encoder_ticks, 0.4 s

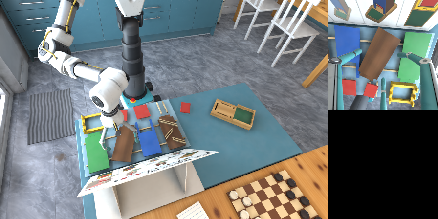R joints 42 38 -41 92 54 -100 156, 600 -299 800, 0 4 -100, -54 -84 -4, 117, tips 0 -81 200, 49 28 200, -50 29 200. Torso joints 380. Base. Camera 1056 -370 1572, -53 33 -78, 45 89 7
2522,2479,1583,3090,2663,909,3819,117,0,-81,200,49,28,200,-50,29,200,380,0,0,2048

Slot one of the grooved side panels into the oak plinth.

2511,2471,1574,3063,2650,939,3793,117,0,-81,200,49,28,200,-50,29,200,380,0,0,2048
